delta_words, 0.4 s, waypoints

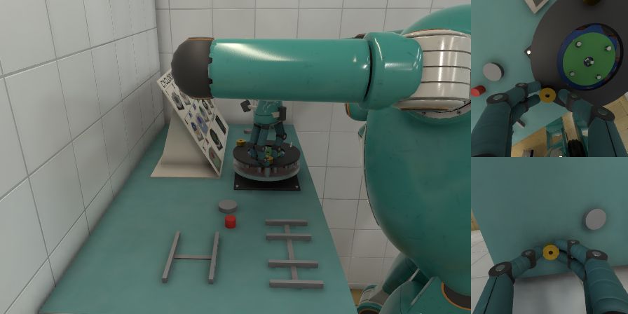R 117 433 1315, -5 100 0, -99 -5 10, 16, tips 0 -17 145, 12 16 146, -12 17 146. L 80 361 844, 0 100 0, 68 0 74, 27, tips 0 23 145, 12 -22 147, -12 -22 146. Base. Camera 452, 0 39 92, 100 0 0

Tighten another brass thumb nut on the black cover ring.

R down 1 close 16t500512495i500493498m500488496 L left 2 ccw 55 open 1t500500500i500501500m500500500 B500500500
